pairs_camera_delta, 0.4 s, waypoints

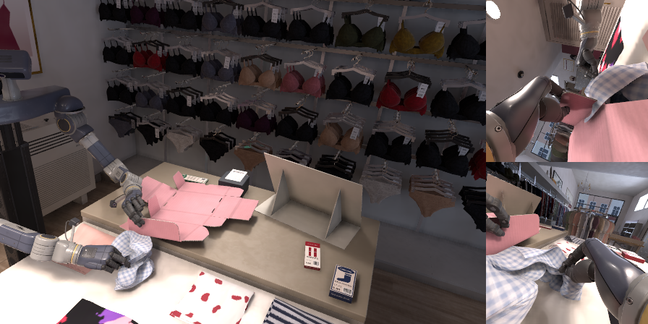R -388 330 1116, 55 57 61, 83 -31 -46, 0, tips 9 48 122, 21 41 122, 4 60 130, -10 43 56, -22 42 51. L -364 216 1228, 61 73 -30, 20 22 95, 0, tips 8 -45 122, 24 -49 125, 6 -58 126, -10 -43 56, -22 -42 51. Base. Camera 820, 7 -91 -41

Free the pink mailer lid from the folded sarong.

R: position x=-3 y=+11 z=+2 rotation rx=-0.1 ry=+0.0 rz=+0.0 thumb thumb_x=+7 thumb_y=+8 thumb_z=-2 index index_x=+0 index_y=+0 index_z=+0 middle middle_x=+1 middle_y=-19 middle_z=-9 ring ring_x=+0 ring_y=+0 ring_z=+0 little little_x=+0 little_y=+0 little_z=+0 | L: position x=+2 y=-5 z=-1 rotation rx=-1.3 ry=-0.7 rz=+0.1 thumb thumb_x=+20 thumb_y=-24 thumb_z=-12 index index_x=-6 index_y=+15 index_z=-7 middle middle_x=-2 middle_y=+23 middle_z=-15 ring ring_x=+0 ring_y=+0 ring_z=+0 little little_x=+0 little_y=+0 little_z=+0 | base forward=+0 left=+0 turn_left=+0.0
